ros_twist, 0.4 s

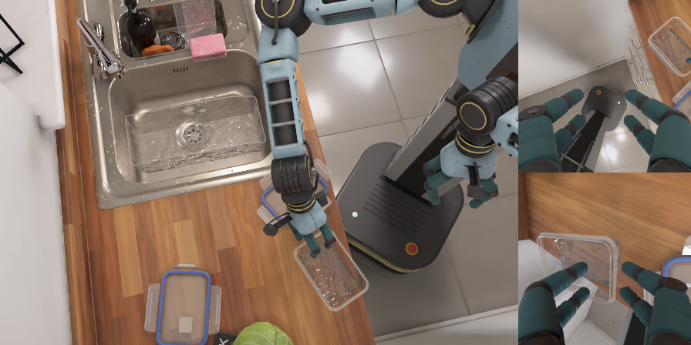R 468 -208 981, 19 43 -88, -36 -81 -47, 40, tips 18 -28 131, 19 28 131, -19 28 131, -19 -28 131. L 291 -35 1164, 22 27 -94, 42 -89 -16, 49, tips 19 32 130, 19 -33 131, -19 -33 131, -19 33 131. Camera 681 -208 1972, -27 -17 -95, -54 84 0

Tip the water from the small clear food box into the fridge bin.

right_twist: {linear: {x: -0.001, y: -0.001, z: -0.061}, angular: {x: 0.00, y: 0.00, z: 0.00}}
right_gripper: {position: 0.030}
right_thumb: {thumb_x: 0.000, thumb_y: 0.010, thumb_z: 0.000}
right_index: {index_x: 0.000, index_y: -0.010, index_z: 0.000}
right_middle: {middle_x: 0.000, middle_y: -0.010, middle_z: 0.000}
right_ring: {ring_x: 0.000, ring_y: 0.010, ring_z: 0.000}
left_twist: {linear: {x: 0.000, y: 0.000, z: 0.000}, angular: {x: 0.00, y: 0.00, z: 0.00}}
left_gripper: {position: 0.050}
left_thumb: {thumb_x: 0.000, thumb_y: 0.000, thumb_z: 0.000}
left_index: {index_x: 0.000, index_y: 0.000, index_z: 0.000}
left_middle: {middle_x: 0.000, middle_y: 0.000, middle_z: 0.000}
left_ring: {ring_x: 0.000, ring_y: 0.000, ring_z: 0.000}
